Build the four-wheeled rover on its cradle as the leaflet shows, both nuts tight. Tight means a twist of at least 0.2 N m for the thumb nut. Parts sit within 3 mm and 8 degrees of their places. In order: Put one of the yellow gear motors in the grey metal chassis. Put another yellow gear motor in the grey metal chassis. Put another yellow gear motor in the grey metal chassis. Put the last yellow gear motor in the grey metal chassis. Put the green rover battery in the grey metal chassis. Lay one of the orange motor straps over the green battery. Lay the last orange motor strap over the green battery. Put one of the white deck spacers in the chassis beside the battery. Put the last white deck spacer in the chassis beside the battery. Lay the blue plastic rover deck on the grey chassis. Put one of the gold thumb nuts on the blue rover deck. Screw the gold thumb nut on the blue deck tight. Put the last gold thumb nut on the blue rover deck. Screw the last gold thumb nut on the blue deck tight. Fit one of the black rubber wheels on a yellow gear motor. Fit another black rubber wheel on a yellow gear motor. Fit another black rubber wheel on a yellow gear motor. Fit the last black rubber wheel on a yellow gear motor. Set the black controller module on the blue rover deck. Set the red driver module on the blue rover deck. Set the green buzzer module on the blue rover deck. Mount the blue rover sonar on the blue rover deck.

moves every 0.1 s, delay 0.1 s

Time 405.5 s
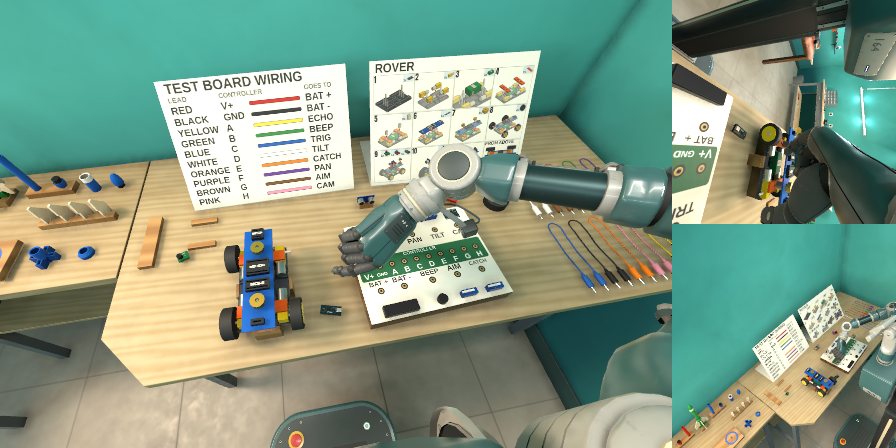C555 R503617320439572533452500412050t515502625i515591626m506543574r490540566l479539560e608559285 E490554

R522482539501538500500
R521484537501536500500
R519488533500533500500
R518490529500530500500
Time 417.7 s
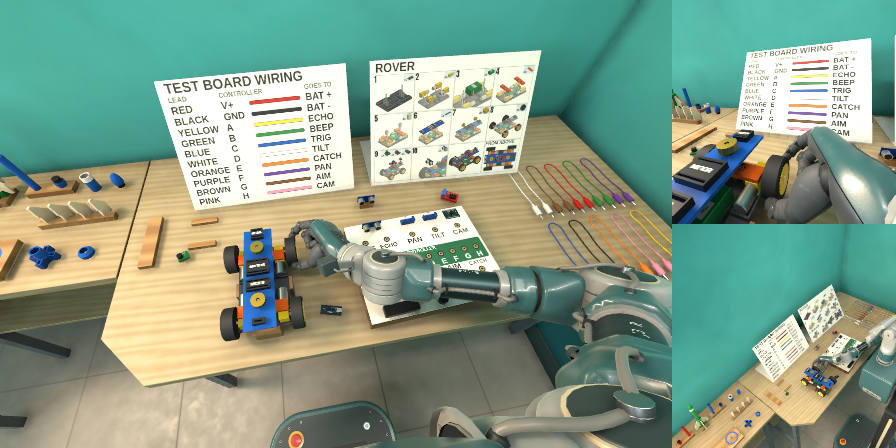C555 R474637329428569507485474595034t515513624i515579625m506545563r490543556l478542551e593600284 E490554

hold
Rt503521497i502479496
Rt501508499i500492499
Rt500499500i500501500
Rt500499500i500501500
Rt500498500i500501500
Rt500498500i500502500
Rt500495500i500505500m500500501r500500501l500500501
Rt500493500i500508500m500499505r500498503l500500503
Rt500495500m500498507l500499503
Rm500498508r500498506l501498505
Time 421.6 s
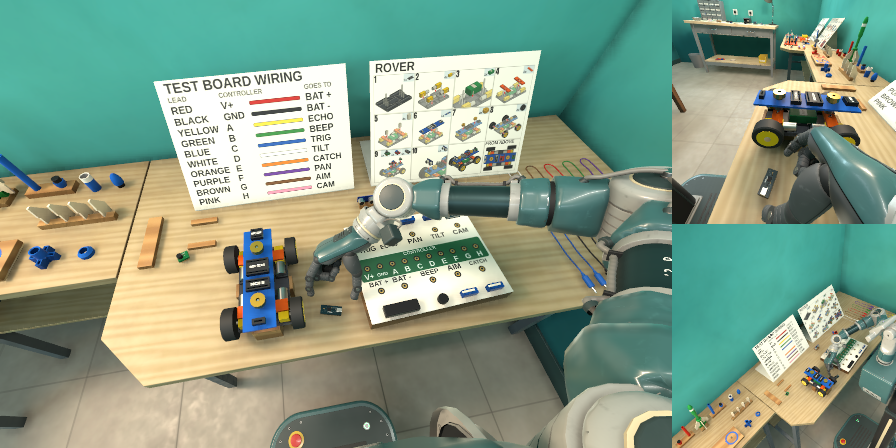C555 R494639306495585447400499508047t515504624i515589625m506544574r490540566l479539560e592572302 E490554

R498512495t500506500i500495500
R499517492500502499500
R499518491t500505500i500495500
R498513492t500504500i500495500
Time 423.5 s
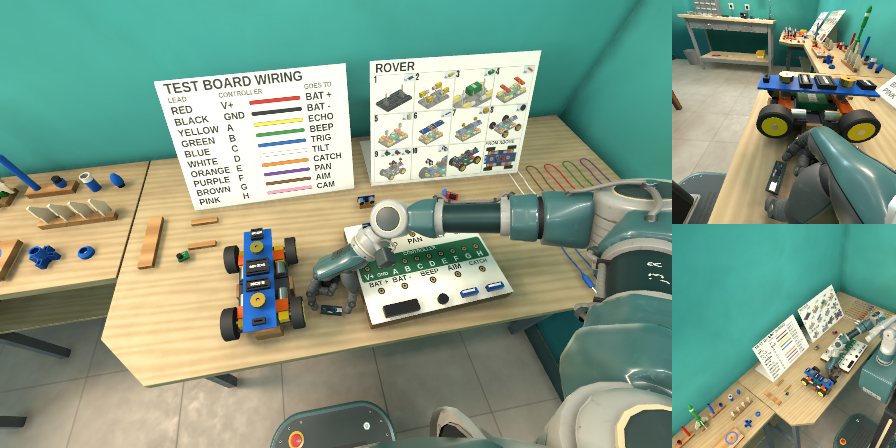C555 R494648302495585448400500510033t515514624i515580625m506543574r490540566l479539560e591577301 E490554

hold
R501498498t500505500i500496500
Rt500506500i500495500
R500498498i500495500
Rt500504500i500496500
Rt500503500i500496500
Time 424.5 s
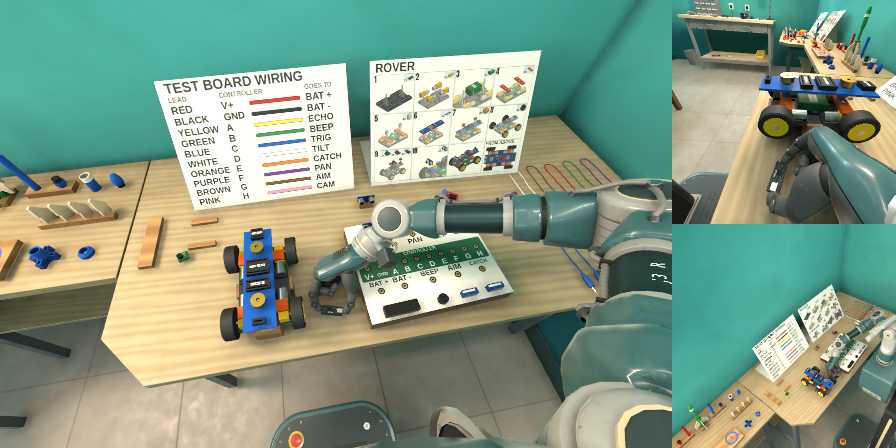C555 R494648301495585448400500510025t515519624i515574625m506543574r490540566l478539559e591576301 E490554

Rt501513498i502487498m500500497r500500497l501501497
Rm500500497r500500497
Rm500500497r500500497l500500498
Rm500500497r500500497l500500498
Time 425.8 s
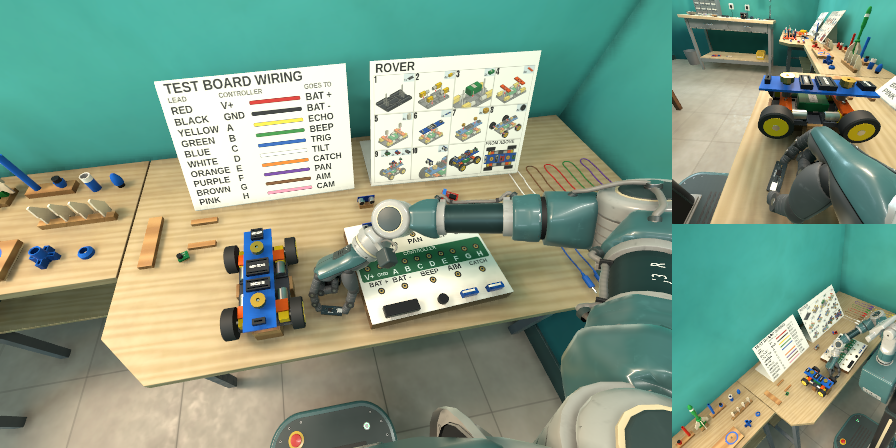C555 R494648301495585448400500510024t515520624i516573625m506545563r490542556l478541551e591576301 E490554

hold
hold
R499492499
R500482496
R501468483
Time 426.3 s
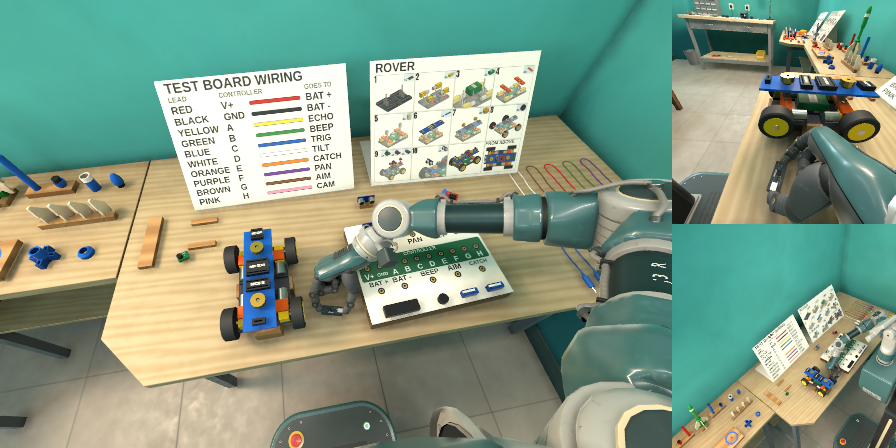C555 R494647301495585447401500510024t515520624i516573625m506545563r490543556l478541551e592576301 E490554

R502459468
R502467451e518480487
R501481441500500499500e514488488
R495489440500496496500e500496501
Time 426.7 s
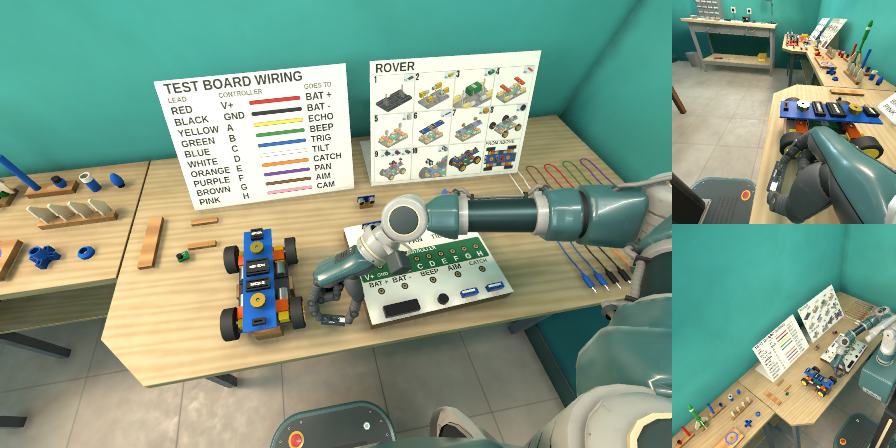C555 R495633289495585448401500510024t515520624i516573625m506545563r490543556l478541551e598568297 E490554

R489491447500490492500e480498521
R483492464501481486500e451493545
R480492480503473480500e426489557
R478490492506469479500e411485552
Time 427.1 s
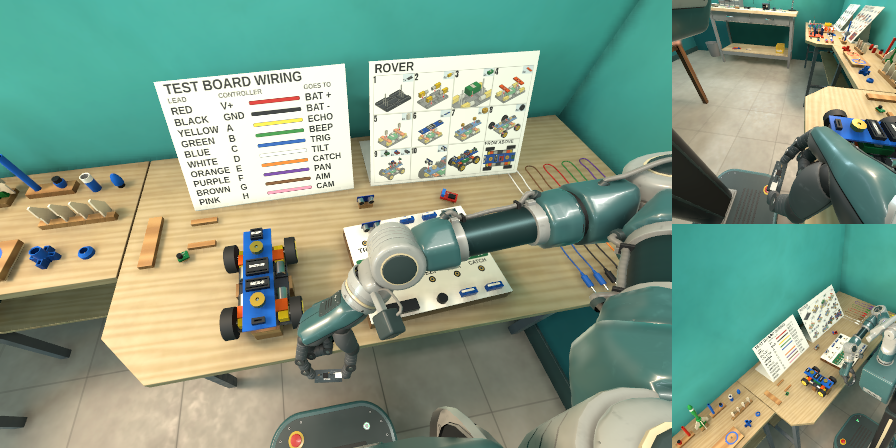C555 R492629268513585450401512495024t515520624i516573625m506545563r490543556l478541551e588566306 E490554

R478489497508467481500e409479540
R480489501510466483500
R482490504511466485500
R484490506511465488500
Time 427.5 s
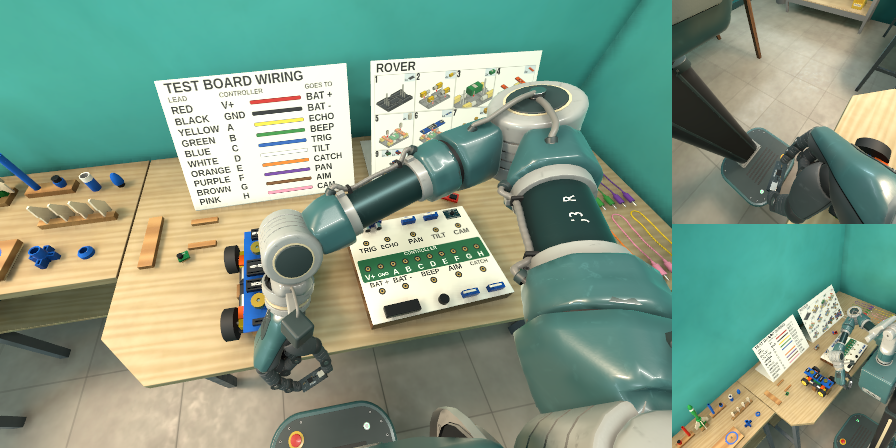C555 R486624267556580476421542455024t515520624i516573625m506545563r490543556l478541551e550558323 E490554

R486491507510464491500
R487491507510463494500
R489492508509463496500e455491492
R490492509507462498500e468514493
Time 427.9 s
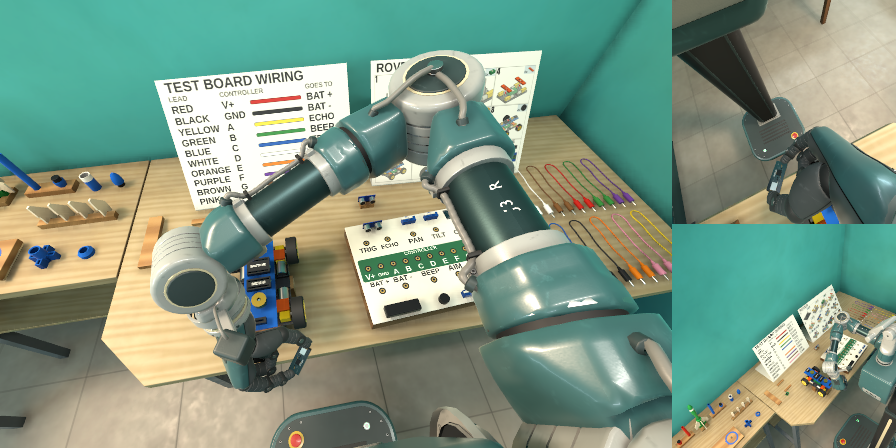C555 R481620272567571522460560431024t515520624i516573625m506545563r490543556l478541551e522551323 E490554

R491492510505462499500e481536495
R492492512502462500500e488536495
R492492513500462500500e491516496
R493493514497462499500
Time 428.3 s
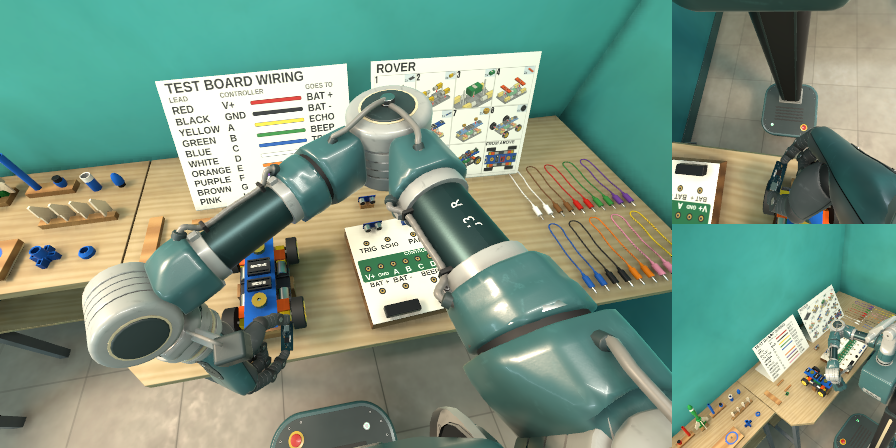C555 R476616279544567560502566424024t515520624i516573625m506545563r490543556l478541551e512561320 E490554

R493492515495462497500t502513498
R493492517493462495500e504486502
R492493518491463492500e503482502
R492494519491464489500
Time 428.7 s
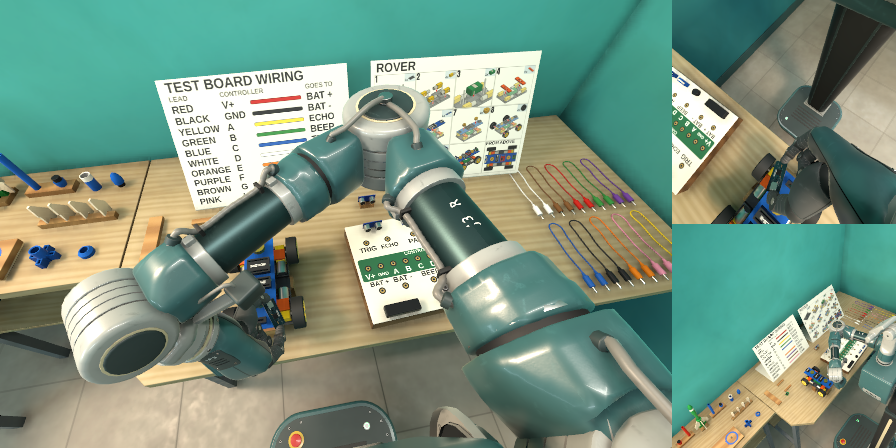C555 R471614286509571570546559434024t516520624i516573625m506545563r490543556l478541551e511559320 E490554

R491495519491465486500
R490495520492466483500
R489497520494467480500
R489500520497468478500e482487493
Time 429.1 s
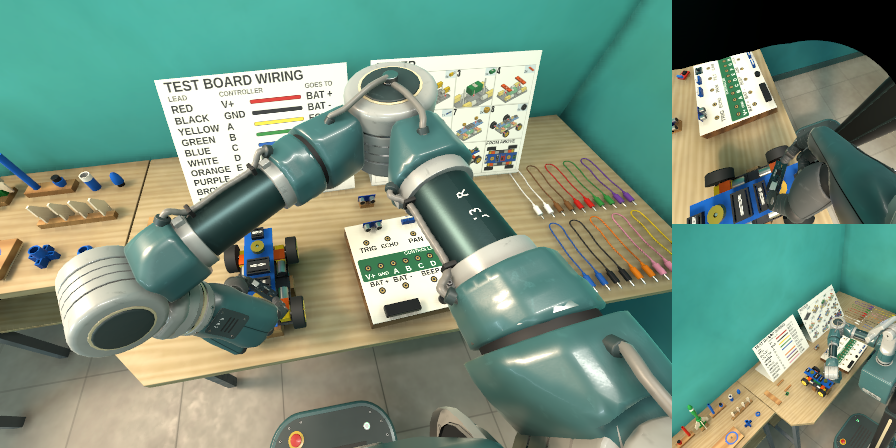C555 R467611294490580559584539462023t516521624i516573625m506545563r490543556l478541551e511553320 E490554

R489505518499470477500e478482491
R492513514501474478500e474484488
R495519509502478482500e477493489
R498518503502487489500e486504494
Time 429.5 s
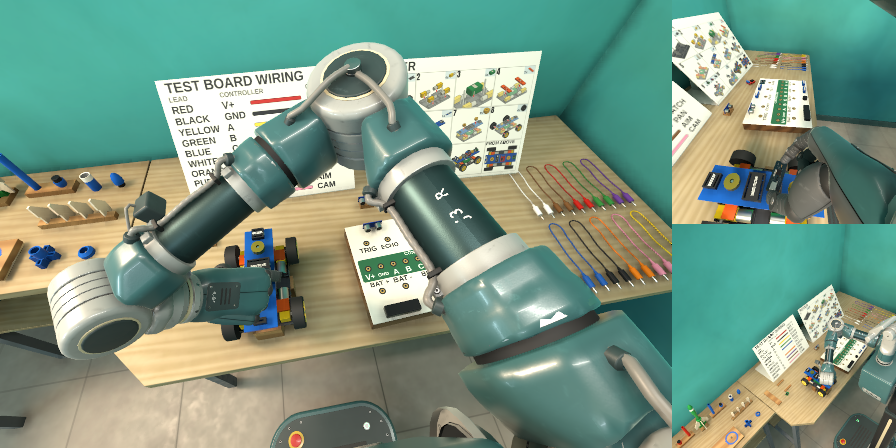C555 R463614302493585553600507502023t516520624i516573625m506545563r490543556l478541551e502547316 E490554

R500512500
R500506499
R500502499500500501500
hold
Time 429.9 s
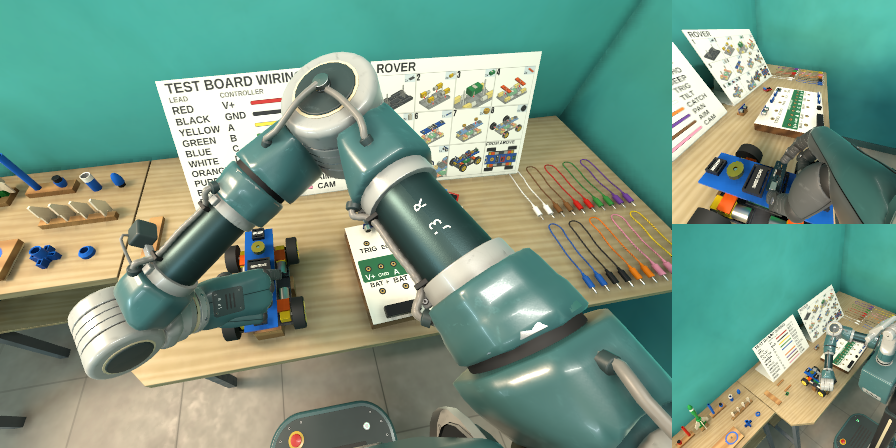C555 R462620303495584554599497514023t516520624i516573625m506545563r490543556l478541551e498549314 E490554

hold
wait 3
R501500498
hold
hold
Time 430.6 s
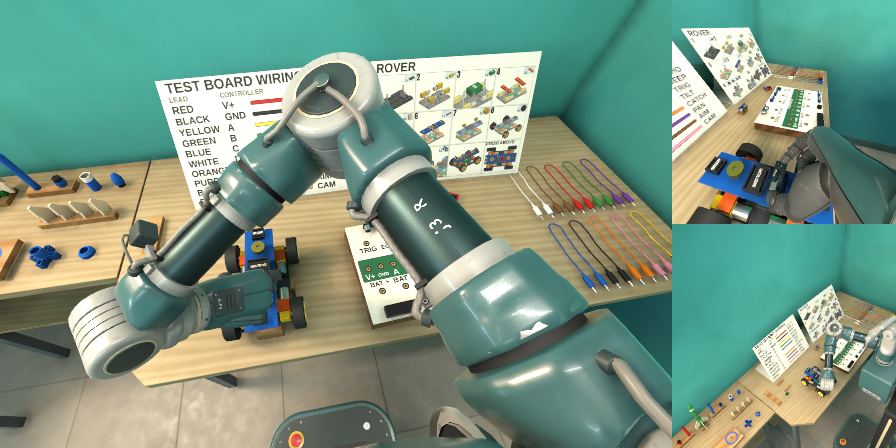C555 R462620303494584554599498514023t516520624i516573625m506545563r490543556l478541551e498549315 E490554

hold
R500500499500499500500
R499501498500498500500
R499503497501497500500
R499503496501497500500
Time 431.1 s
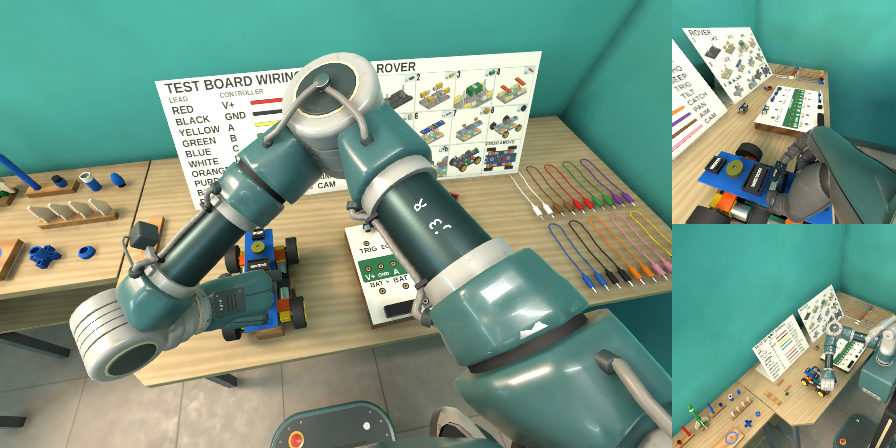C555 R462620303494584553599498515023t516520624i516573625m506545563r490543556l478541551e498549314 E490554

R500502497
R500502498
Re500505500
R500501499
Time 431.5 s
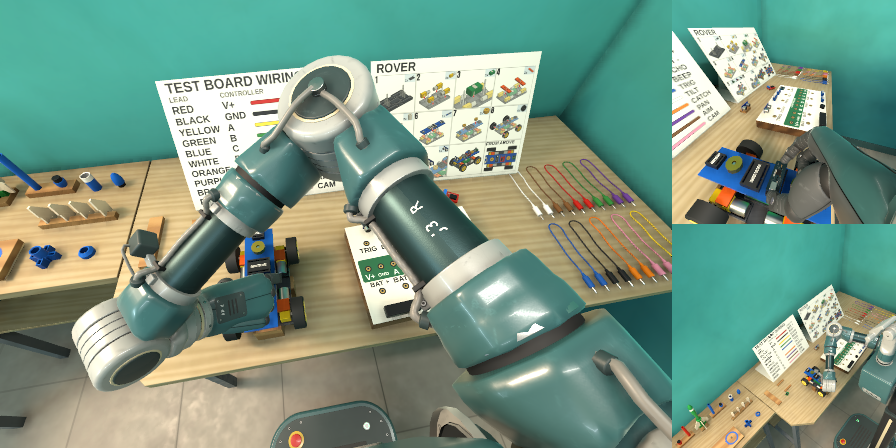C555 R462621302492584554598498518023t516521624i516573625m506545563r490543556l478541551e497550314 E490554

R500501499
R500502499t500512497
hold
R500499499
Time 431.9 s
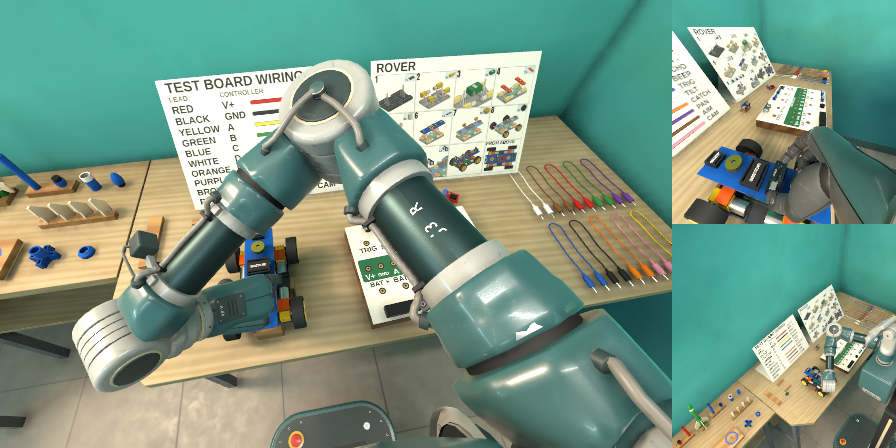C555 R462622302492584554598498518023t517521624i516573625m506545563r490543556l478541551e497551314 E490554

hold
hold
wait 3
R500500500t500510499i501489498
Rt500504500i500496500
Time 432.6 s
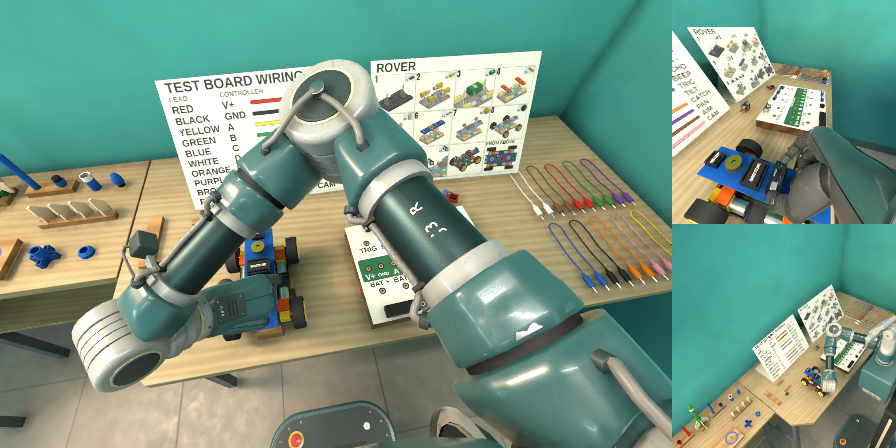C555 R462621302492584554598498518024t516520624i516573625m506545563r490543556l478541551e497551314 E490554

Rt500499500i500501500
R500500499i500501500
Rt500498500i500502500
Rt500498500i500502500
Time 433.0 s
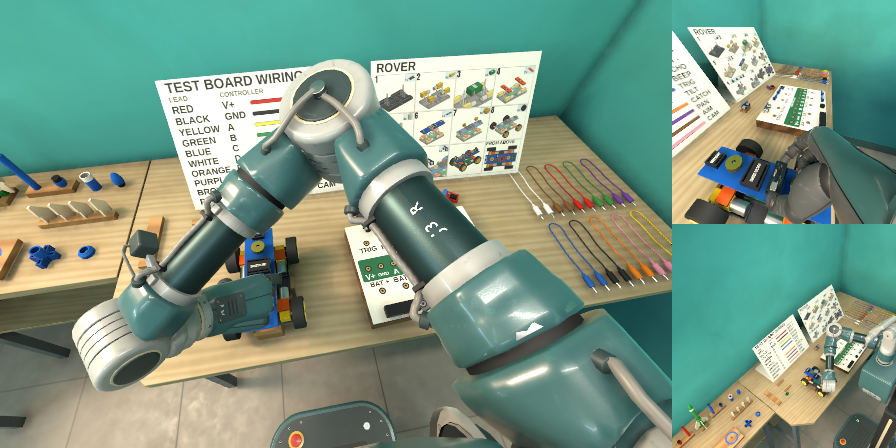C555 R462621302492584554598498518026t516519624i516575626m506545563r490543556l478541551e497551314 E490554

Rt500495500i500505500m500500501r500499501l500500501
Rt500494500i500506500m500499505r500497503
Rm500500506r500497504l501498505
Rt499497500m500500506r500499506l500499503
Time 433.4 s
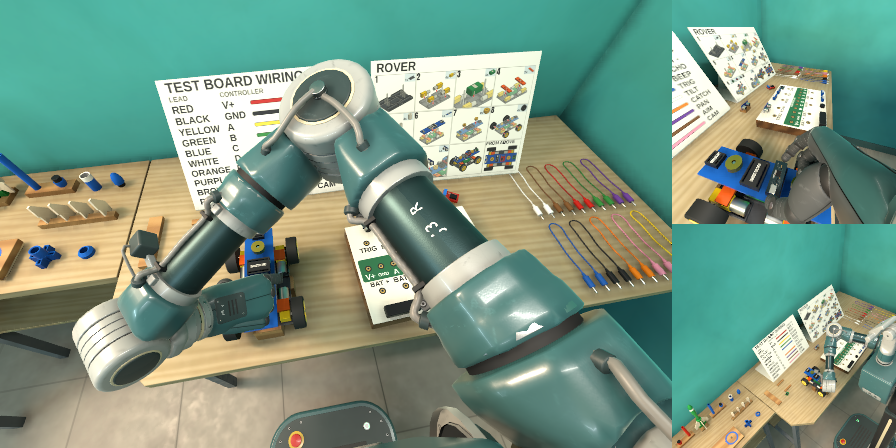C555 R462621302492584554598498518033t516514624i516580626m506544565r490542557l478541552e497551314 E490554

Ri499501500m500500506r500500504l501498504
Rr500499503l501498503
Rm500500503r500500502l501499503
Rr500500502
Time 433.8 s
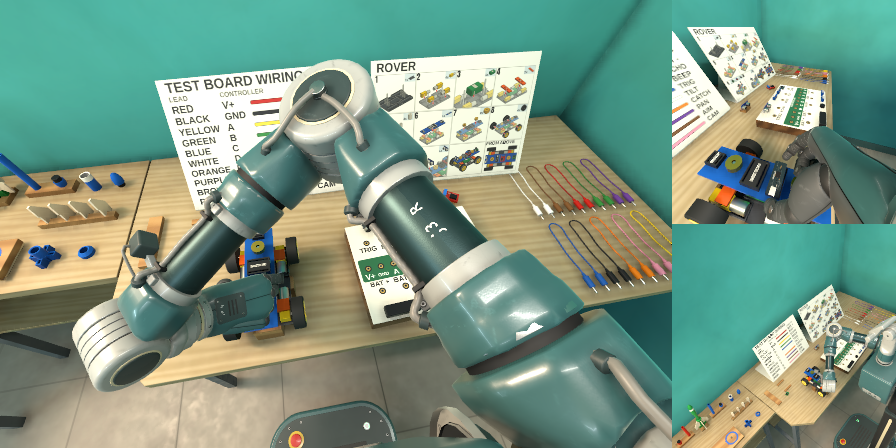C555 R462621302492584554598498518037t515511624i515582626m506544573r490540563l479538557e497551314 E490554

R500499499r500500502
R500494499r500500502l500501501
R500488499
R500487500e502488500
R500490499e500489499
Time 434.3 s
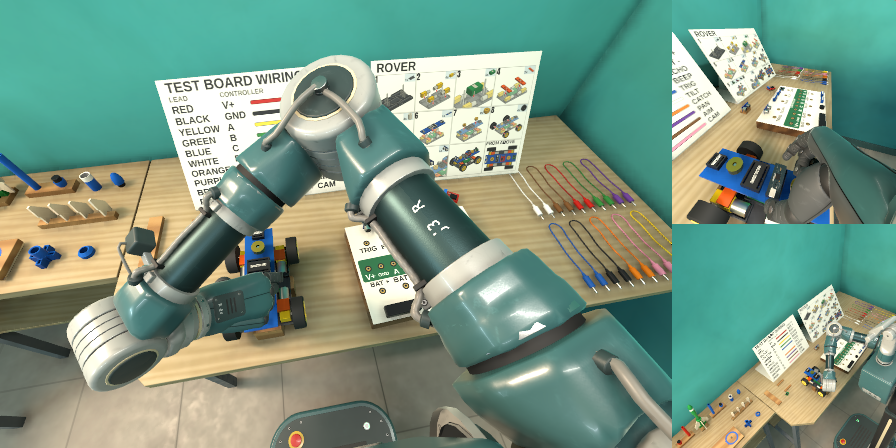C555 R462619302492584554598498518037t515511624i515582626m506544574r490540566l479539559e498549314 E490554

R500494499e500492499
Re502498501
hold
hold
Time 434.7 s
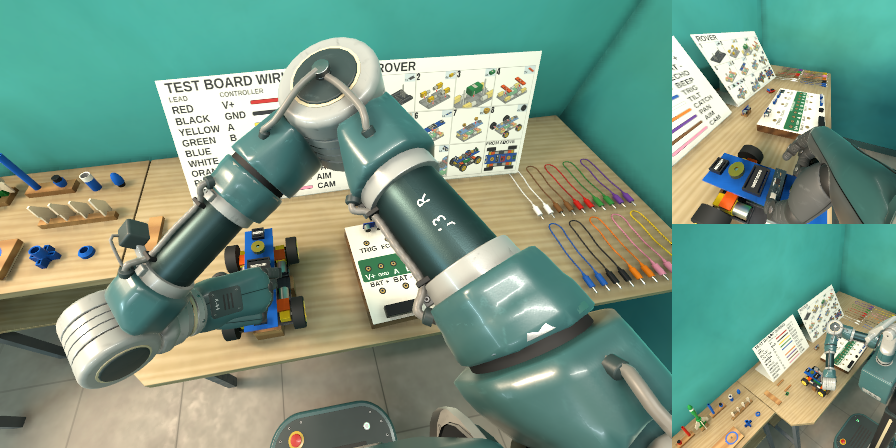C555 R462616302492584554598498518037t515511624i515582626m506544574r490540566l479539559e498546314 E490554

R500500499499499500500t500502500i500498500
R500500499494499500500t500508500i500493500
R500500501488500500500t500512500i500489500e517507509
R500500502485500500500t500511500i500488500e521513511
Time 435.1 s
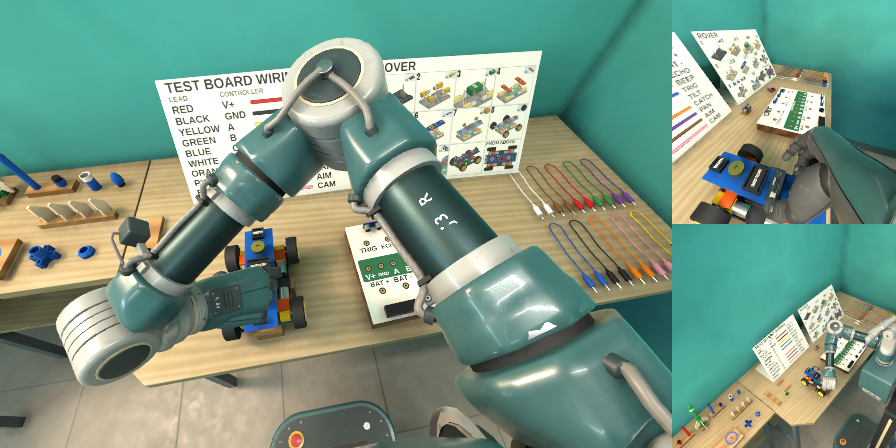C555 R462616302492586551598498519033t515514624i515580626m506544574r490540566l479539559e499546315 E490554

R501499503485500500500t500510500i500487500
R500499502485500500500t500509500i500493499e520509509
R500500502484499501500t500502500
R500501502484499500500t501507498i502489497m500500499r500500499l500500499
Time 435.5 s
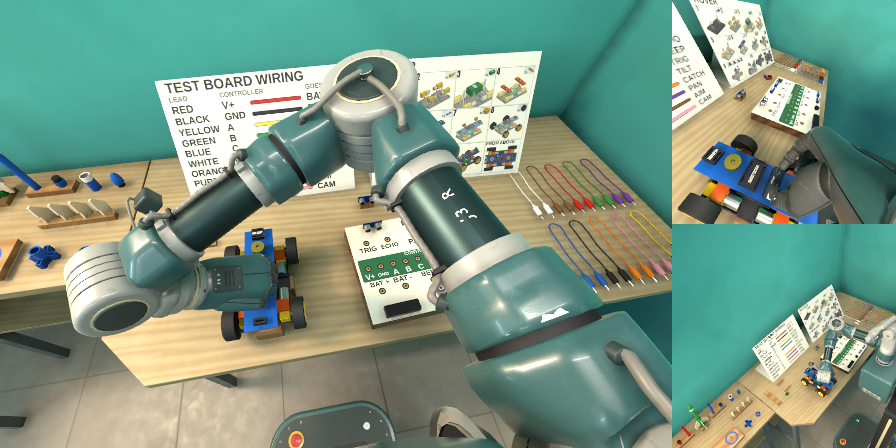C555 R462617302492595530598503518012t515527624i515565626m506544574r490540566l479539559e507551319 E490554

R500500502485500500500t500501500i500499500m500499500r500501500l500500501
R499500501485500500500t500504499i500498499l500500501
R499501502485499501500t500503499i500497499m500500499r500500499l500500499
R499501501490500501500m500500498r500500498
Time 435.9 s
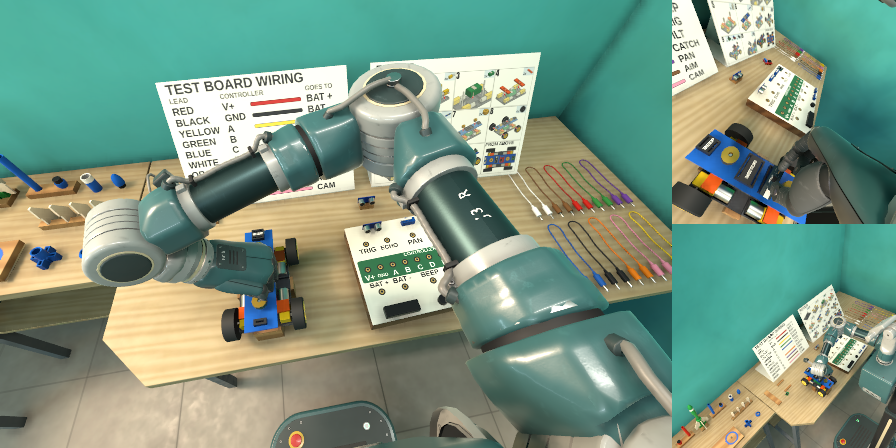C555 R462618303492599507598507518007t515531624i515563625m507543574r490541566l479539560e514554321 E490554

Rm500500498r500500497l500500498
R498500498500500500500t500501500m500500498
hold
R498501498l501500499
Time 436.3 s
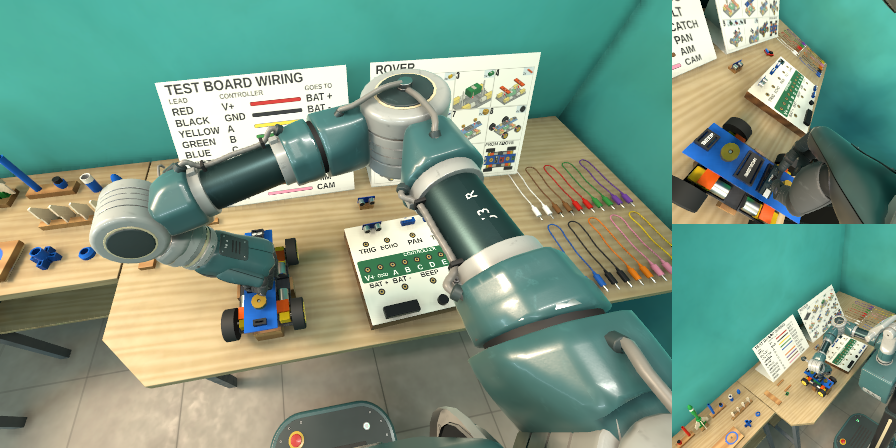C555 R462618303491600498598509518004t516534623i515562625m507544572r490541563l478539558e516556322 E490554

R499503499
R499504499
R498504498
R498503498t500501500i501495499m500500499r500500499
